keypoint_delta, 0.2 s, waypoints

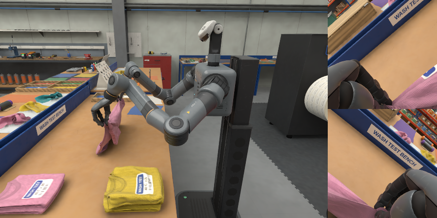R -290 403 1276, 8 100 0, -100 8 -1, 0, tips 18 46 120, 25 60 125, 6 58 125, -13 52 121. L -289 403 900, 9 100 0, 100 -9 1, 0, tips 15 -38 124, 24 -52 125, 6 -52 126, -13 -47 121. Base. Camera 606, 0 35 94, 100 -1 0

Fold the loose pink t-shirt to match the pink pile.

R496500507500500500500500500t503521489i498479491m500489495r500501500 L492500506500500501500500501t506463482i498523489m500512493r500500500 B494500504
